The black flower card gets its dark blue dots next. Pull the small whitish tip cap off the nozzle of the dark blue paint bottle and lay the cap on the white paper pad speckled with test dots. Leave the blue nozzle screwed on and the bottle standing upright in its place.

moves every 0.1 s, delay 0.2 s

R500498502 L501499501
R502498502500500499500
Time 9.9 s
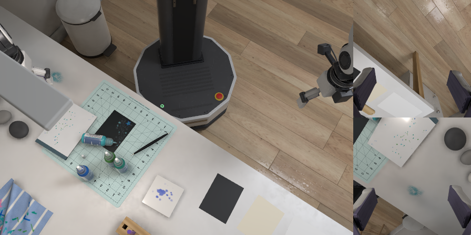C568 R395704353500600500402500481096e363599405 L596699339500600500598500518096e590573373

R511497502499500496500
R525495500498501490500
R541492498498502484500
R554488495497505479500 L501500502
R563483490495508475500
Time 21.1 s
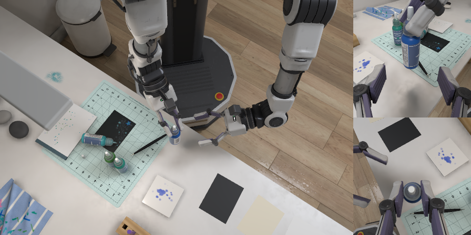C568 R497714325533576445414500449025e484594350 L514726327405528484484502599073e570641373

L500499501500499501503
L500499501500500500496
hold
hold
hold
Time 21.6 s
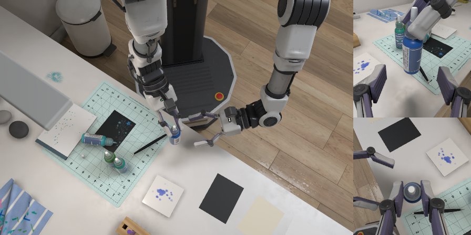C568 R497714324533576444414500449025e484594350 L512727326405526483482500598072e569643373

hold
L501498502
L501497503
hold
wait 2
L489502500
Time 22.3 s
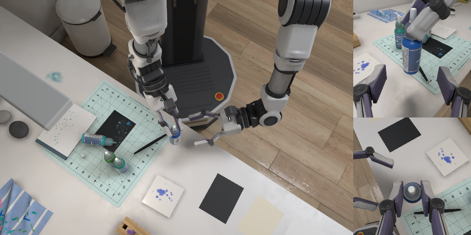C568 R497714324533576444414501449025e484594350 L512726327405526482482500598072e569642373

L479505498
L474506497
L475506497500499500491
L478505498
L482504498500499500487
L487503499
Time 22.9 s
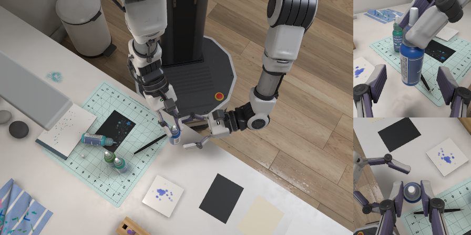C568 R497714324533576445414501450025e484594350 L503729325405526483482500598067e564648376

L491501500
L496500501
hold
hold
L501498501500500500460
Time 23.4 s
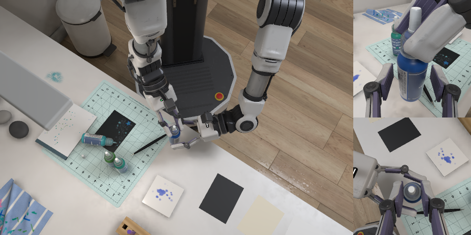C568 R497714324533576445414501449025e484594350 L496731324405526482482500598054e560654380

L500498501500500500460
L500498502500500500460
L500498502500500500490
L500498502500500500490
L500498502500500500490
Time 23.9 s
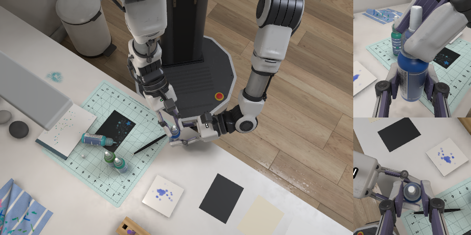C568 R497714325533576445414500450025e484594350 L496731324405526482482499598033e560654380

hold
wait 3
R501499501500499500514
R501499501500499500511
R500499501500500500500
R500499501
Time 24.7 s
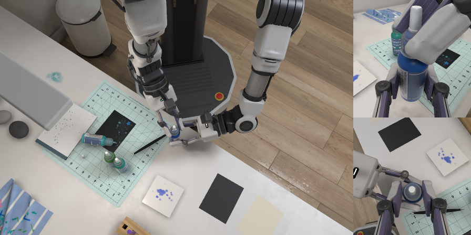C568 R497714324533577445414500449036e484594350 L496731324405526482482499598033e560654380

hold
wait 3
R501496501
R501490501
R501485502500500500494
R501485502
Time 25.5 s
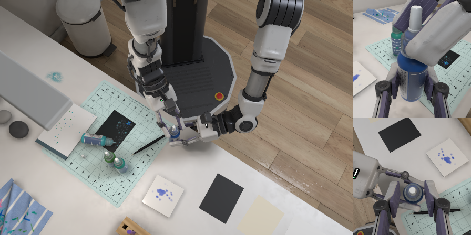C568 R497713324533577445414500449036e484593350 L496731324405526482482499598033e560654380

R501489501
hold
R500498501
R500499501500500500470
hold
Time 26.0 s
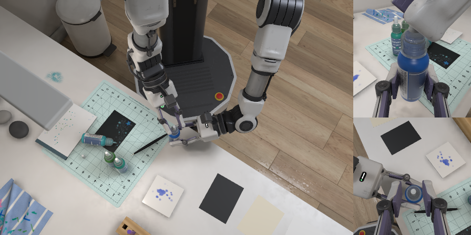C568 R497709324533577445414501449030e485588351 L496731324405526482482499598033e560654380

hold
hold
hold
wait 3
R501496502
R501493502
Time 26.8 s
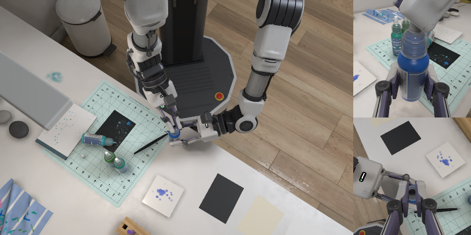C568 R497709324533577445414501449009e485588351 L496731324405526482482499598033e560654380

R501488501
R500485501
R500483501
R501484502
R501489501
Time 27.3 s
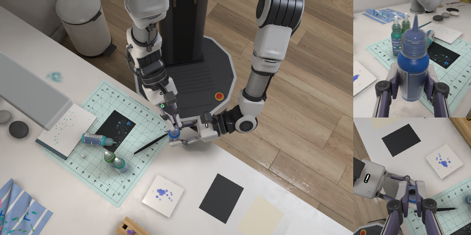C568 R497703325533577445414501449009e485583353 L496731324405526482482499598033e560654380

hold
hold
hold
hold
R487504504500504500500
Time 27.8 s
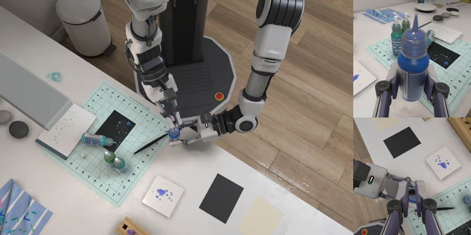C568 R497700324533577445414501449009e486580353 L496731324405526482482499598033e560654380

R474510507500508500500
R461516509499512500500
R454519511499516500500
R450520512500518501500
R451520512500519501500
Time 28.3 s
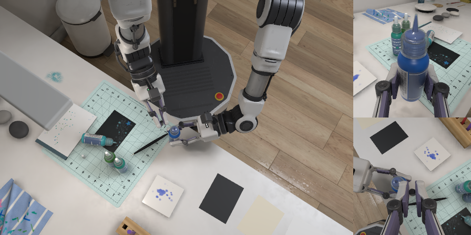C568 R483706327525576440407501463009e474587348 L496731324405526482482499598033e560654380

R453519512500519501500
R454519512500520501500
R454519511500520501500
R454519511500520501500
R455518511500519501500
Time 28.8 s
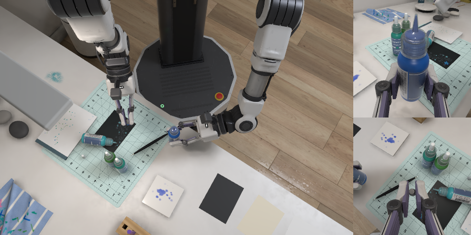C568 R461716332506577436400501492009e460598344 L496731324405526482482499598033e560654380

R456518512500519501500
R456517511500519501500
R456517511500519501500
R454519512500520501500
R453519512500520500500
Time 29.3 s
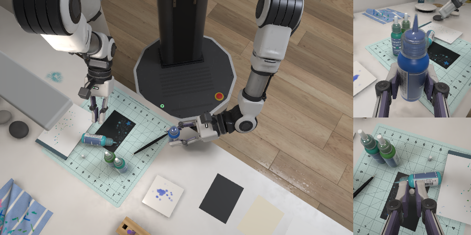C568 R435726337483577438404500528009e441611344 L496731324405526482482499598033e560654380

R453519512499519500500
R455521512500518501500
R465525510500515501500
R476527507500512501500
R487527504500509500500
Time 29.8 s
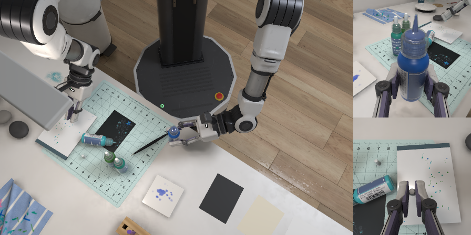C568 R412738342464577446417500556009e429622347 L496731324405526482482499598033e560654380

R496524502500506500500
R500518501
R501512501
R501506501
hold
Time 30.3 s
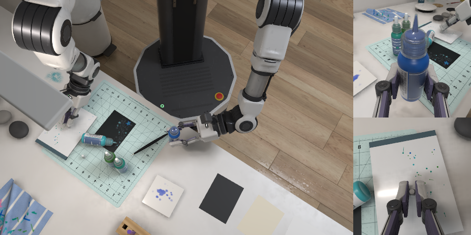C568 R409749343459576450423500563009e433632349 L496731323405526482482499598033e560654380

hold
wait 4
R501498500
hold
hold
hold
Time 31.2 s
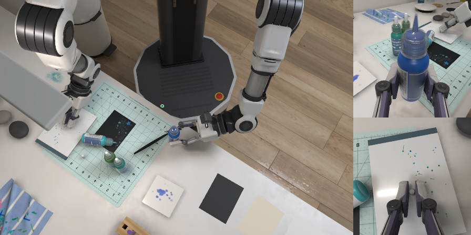C568 R409750343459576450422500563009e433633349 L496731324405526482482499598033e560654380

R501499501500500500521
hold
hold
hold
hold
hold
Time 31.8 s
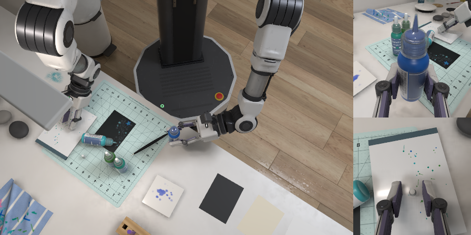C568 R409750343459577450422500563030e433633349 L496731324405526482482499598033e560654380

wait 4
R501493502
R501483502
R504472501500499500500
R510463499500497500500
R522462498500495500500
R536464497500493501500
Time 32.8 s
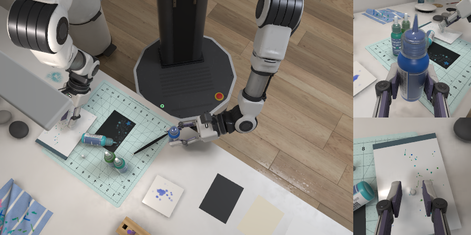C568 R410744343460577450422500563030e431627348 L496731324405526482482499598033e560654380

R547469496500490501504
R552473495499488500500
R553475495499486500500
R552476496500484500500
R549477497500482500505
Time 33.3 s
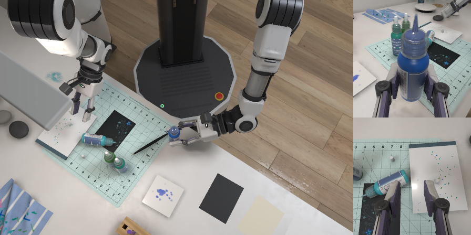C568 R427727341467577445414500551034e442612344 L496731324405526482482499598033e560654380

R545479497500481500500
R542481497500481500503
R538483497500481499500
R536483497499481499504
R534484498499480499500
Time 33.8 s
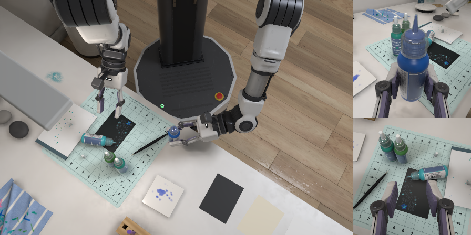C568 R453716339486577437402499520043e465600344 L496731324405526482482499598033e560654380

R534485498500480500503
R534484498500480500500
R533485499500480500500
R533485499500480499500
R534485499500480499500
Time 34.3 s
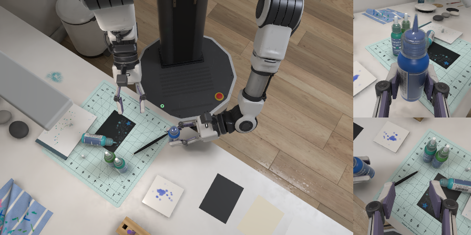C568 R470708337508577436401499487050e473592347 L496731324405526482482499598033e560654380

R534484499500481499500
R532484498500482500506
R530486499500484500500
R522490500500488499500
R511494501500494499497
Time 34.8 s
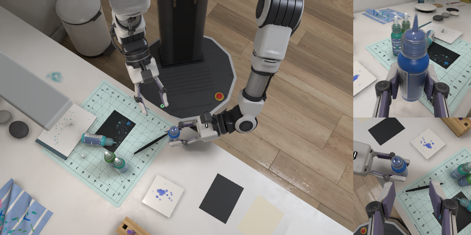C568 R485701337526577441409499458050e480584350 L496731324405526482482499598033e560654380

R503498501
hold
hold
hold
hold
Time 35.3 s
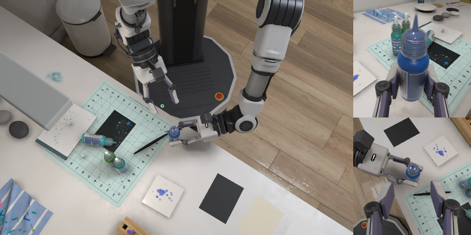C568 R490699336533577444414500449053e482581352 L496731324405526482482499598033e560654380

R505508493
R510517485
R512523481
R512523481500500500495
R510522484
R507518489500500500493
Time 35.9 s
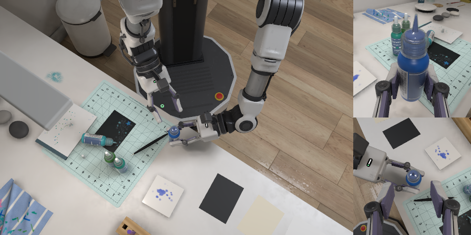C568 R494705331533576445414500449053e484586351 L496731324405526482482499598033e560654380

R504513493 L500498503
R503509496
R502505499
hold
hold
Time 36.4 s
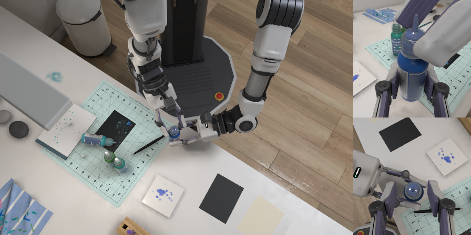C568 R497714325533577445414500449045e484594350 L496731324405526482482499598033e560654380

R500498501500500500460
R500499501500500500460
R500500501500500500460
R501500501500500500467
hold
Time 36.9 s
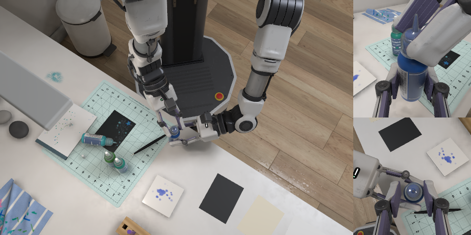C568 R497714325533577445414500449025e484594350 L496731324405526482482499598033e560654380

R501499501
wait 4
L500498502499500500531
hold
L500498502500500499500
hold
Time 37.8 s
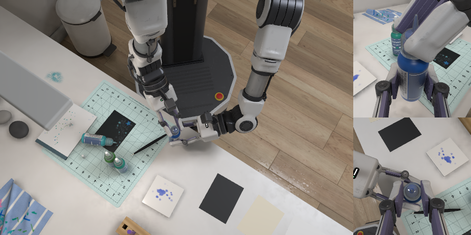C568 R497714325533577445414500449025e484594350 L496731324405525482482500598043e560654380

hold
hold
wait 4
R497499497500502500500 L507497503500500500508
R490499489500505500500 L518494505
R482499479500509501500 L528491506
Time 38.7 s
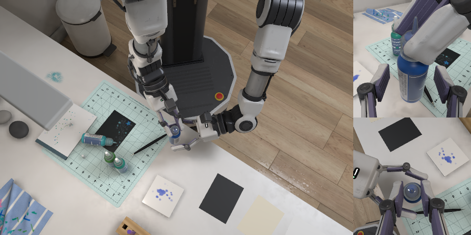C568 R497714324533577445413501450025e484594350 L497731324405526482482500598064e561653379

R475498471500513501500 L532490507
R471498467499516500500 L530490507
R468498465499518500500 L525491506
R468498466500519501500 L516494505
R467497467500519501500 L508496504
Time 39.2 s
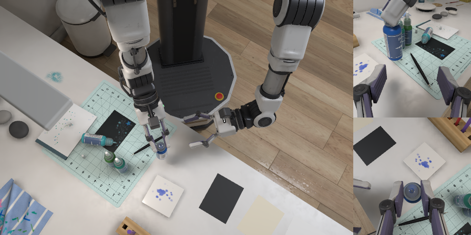C568 R484715309520576439404501470025e474594346 L511727326405527482481500598072e568643373

R466497470500520501500
R465498474500520500500
R463498478499520500500 L500499501
R460498482499520501500
R458498489500520501500
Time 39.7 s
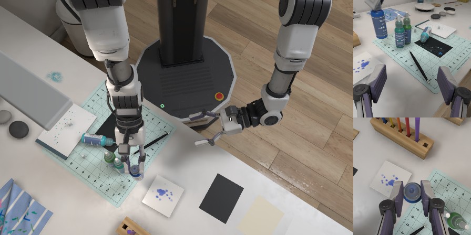C568 R467714293498577436400501504025e465595345 L513726327405526482482500598072e570642373

R458498497500519501500
R457498506500519501500
R456497514500520501500
R456501520500520501500
R457509522500519501500
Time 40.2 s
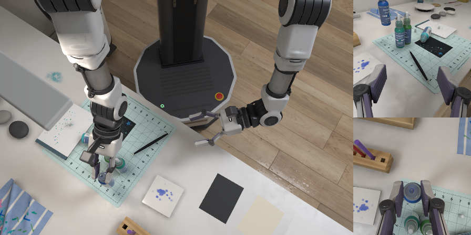C568 R445714292477577440407500536025e454595344 L513726327405526482482500598072e570642373

R464519519500518501500
R476528513500516501500
R488531508500512501500
R496529505500507501500
R500522504
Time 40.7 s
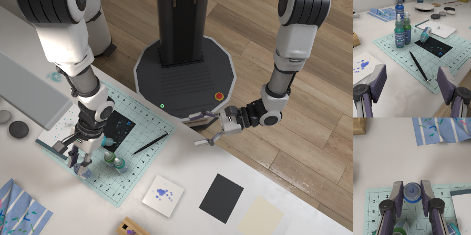C568 R429723298462577449420500560025e448602343 L513726327405527482482500598072e570642373

R501515503
R501508502
R501503501
hold
hold
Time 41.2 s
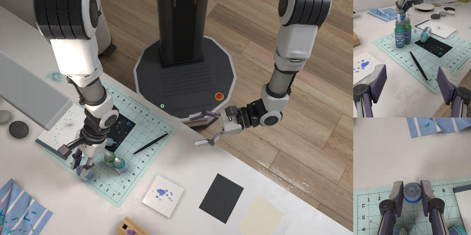C568 R429732299459576450423500563025e451613343 L513726327405526482482500598072e570642373

R501501501500500499500
hold
L501499501
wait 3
R501501501500500500521 L501499501
hold
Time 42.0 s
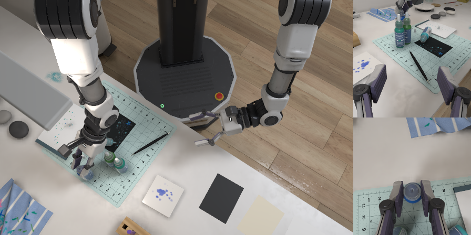C568 R429732299459577450423500563025e451613343 L513726327405526482482500598072e570642373

hold
hold
hold
hold
hold
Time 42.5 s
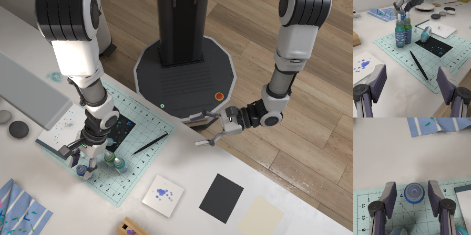C568 R429732299459577450423500563046e451613343 L513726327405526482482500598072e570642373

hold
R500493501
R500484502
R502473504
R506464507 L501499502
R512459513
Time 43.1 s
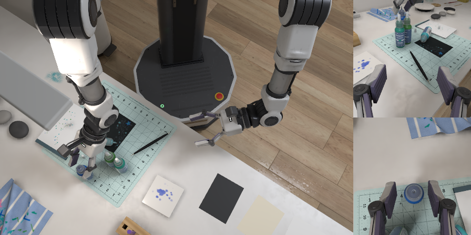C568 R429728299459577450423500563046e450608343 L513726327405526482482500598072e570642373

R518460521
R520465525
R518473523
R512482516
R506492508
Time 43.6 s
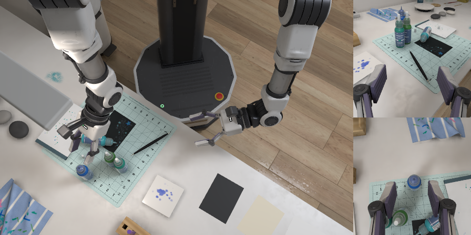C568 R436710308459577450422500563046e455589345 L513727327405526482482500598072e570642373

hold
hold
hold
hold
hold
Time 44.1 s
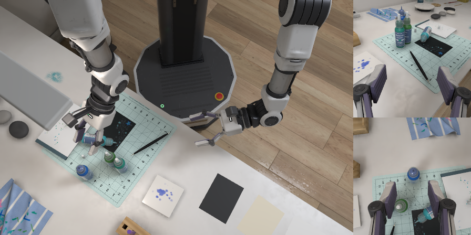C568 R438707310459577450423500563046e457587345 L513727327405526482482500598072e570642373

hold
hold
hold
hold
hold
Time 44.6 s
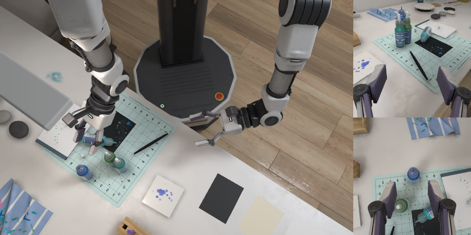C568 R438707310459577450423500563046e457587345 L513727327405526482482500598072e570642373

hold
hold
hold
hold
hold
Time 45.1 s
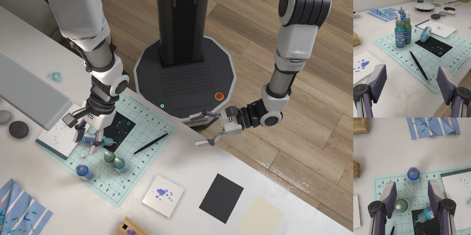C568 R438707310459577450423500563046e457587345 L513727327405526482482500598072e570642373

done
